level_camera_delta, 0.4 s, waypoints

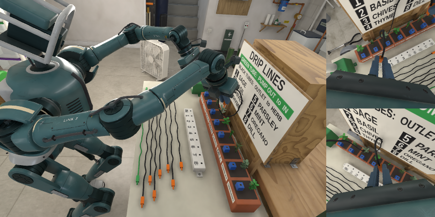R 254 388 538, 50 83 25, 67 -18 -72, 11. L 188 404 734, 54 82 -19, -58 20 -79, 11. Base. Camera 1435, 4 64 77, 100 -6 0

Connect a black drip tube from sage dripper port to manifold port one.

R512537591531519481489 L487586467469480479489 B500500500
